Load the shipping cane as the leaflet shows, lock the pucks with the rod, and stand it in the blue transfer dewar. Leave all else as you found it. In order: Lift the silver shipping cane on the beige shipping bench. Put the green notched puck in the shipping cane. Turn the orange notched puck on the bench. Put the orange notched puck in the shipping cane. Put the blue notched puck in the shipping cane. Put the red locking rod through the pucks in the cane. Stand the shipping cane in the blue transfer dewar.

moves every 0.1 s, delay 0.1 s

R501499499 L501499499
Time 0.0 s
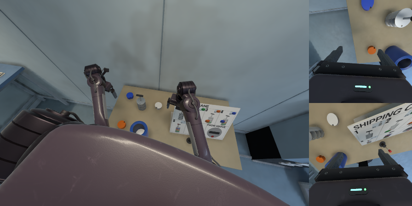C559 R535648323500600500593500462110e550621238 L417653358500600500593500462110e441622274

hold
Le495499501
R500500498 L500499498
R503501496502500500500 L504499497501499500460e495500498
R509503491505501498500 L515499495503496499460e501502492
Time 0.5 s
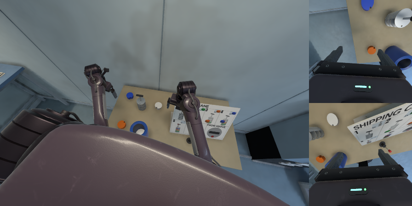C559 R535648323500600500593500462110e550621238 L417653358500600500593500462110e440622274

R518506486508503496500 L528499493506492498460
R526509480512504495500 L542500490509489497460
R531511477515504494500 L551501489511487497466
R533510476516504493500 L552502489512486498500e506502467
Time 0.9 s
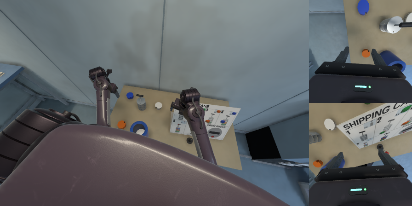C559 R542650318506599512591500459110e558623226 L429653355503600508596500473069e444624265

R533508479516503492500 L551504490512487498500
R534506483516502492500 L550508492512487499500
R537503486516501492500 L549511495513488499500
R539499490516499492500 L548515496514490499500
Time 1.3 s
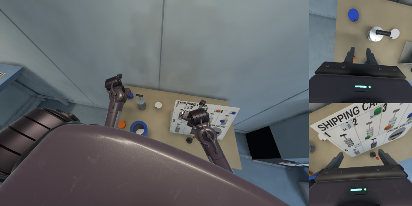C559 R556654310518592535589500455110e578619208 L451656352501596527600501493036e443624252

R541493494516497492500 L542519497515494499500
R543488497516496493500 L528523501515501500500
R545483500515495493500e527467473 L515523505513508500500
R546478504513495494500e521469476 L502519506510513499500
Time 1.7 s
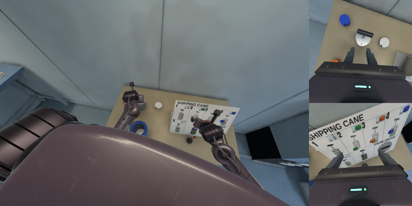C559 R574652307526578557591500458110e599604195 L468664352499588547600500502036e440622243

R545474506511495495500e518470481 L494514505507514499500
R544472506508496497500e518469487 L492511503504511500500
R543471505505498498500e518469492 L493507502502507500500
R543471503503500498500e517470496 L496503501501503499500
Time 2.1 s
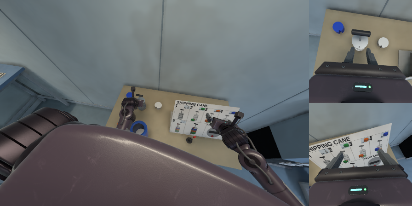C559 R595641310527566571593500464110e607590186 L468671355508582556599501484036e450620235

R542471501
R540472499500501500500 L498499499
R534476498499502500500
R524482498499502500500
